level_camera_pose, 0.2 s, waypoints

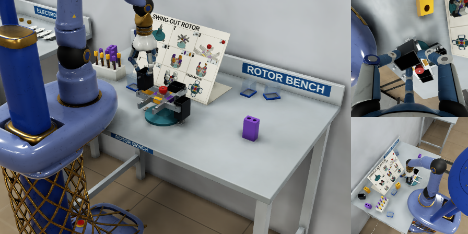R -118 769 1569, 0 100 0, 99 0 -11, 42, tips 0 -30 146, 25 13 145, -26 14 146. Base. Camera 943, 0 53 85, 100 1 0
R470692642500600500599500489042t500500500i500500500m500500500 B500500500

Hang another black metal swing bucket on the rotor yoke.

R470694642500600500599500490027t499511496i496497499m512487494
